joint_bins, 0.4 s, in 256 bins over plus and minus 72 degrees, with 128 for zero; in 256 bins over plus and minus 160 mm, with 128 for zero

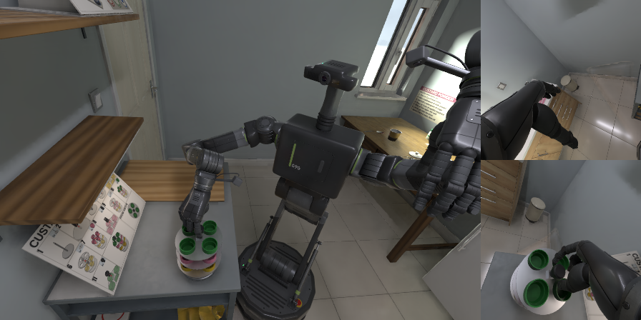R joints 61 46 -47 115 54 -89 39, 488 -191 195, 0 -1 -100, 97 23 0, 13, tips -1 26 125, 32 65 126, 7 45 69, -10 41 63, -21 40 56. L joints 131 40 -67 80 88 -115 40, 421 245 579, 0 0 -100, -100 0 0, 96, tips 15 12 123, 21 -106 124, 4 -106 125, -13 -107 122, -28 -104 102. Torso joints 325. Base. Camera 823 132 783, -72 -42 -56, -55 83 9

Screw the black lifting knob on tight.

128 128 128 128 128 128 128 0 137 134 128 123 120 127 128 128 128 128 128 128 128 128 128 128 128 128 128 128 128 128 255 128 128 128 128 128 128 128 128 128 128 128 128 128 128 128 128 128 128 128
